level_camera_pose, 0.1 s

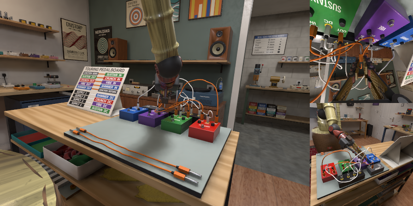R 55 113 747, 5 47 88, -100 -1 5, 12. Camera 253, 1 20 98, 100 -4 0
R514528437505547588400499505012

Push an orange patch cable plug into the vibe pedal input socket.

R513531437504547588400499505000
